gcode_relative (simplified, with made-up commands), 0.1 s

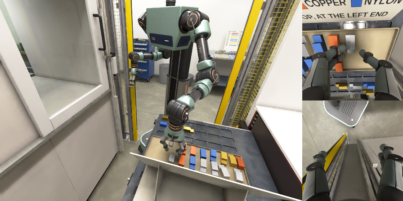R 207 -221 115, 0 0 -100, 85 52 0, 126, tips 0 -75 146, 12 74 147, -12 74 147. L 460 482 75, 0 0 -100, 48 -88 0, 32, tips 0 25 146, 12 -24 146, -12 -24 146. Base. Camera 833 766 620, -55 -66 -51, -78 63 2

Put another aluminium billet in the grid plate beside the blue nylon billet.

T2 G91 G1 X2.0 Y3.2 Z-2.4 A0.1 B0.0 C1.0 S31.9
